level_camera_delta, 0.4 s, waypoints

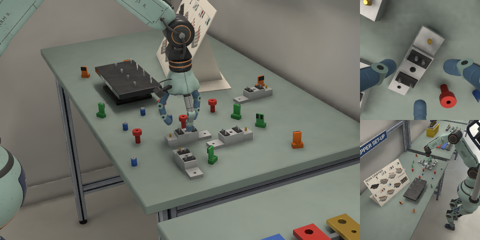R -28 667 1390, 0 100 0, -34 0 94, 65, tips 0 -41 147, 35 20 147, -35 20 147. Base. Camera 724, -3 43 90, 100 6 0

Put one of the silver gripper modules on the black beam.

R499531500500500500478t500513500i490494500m510494500
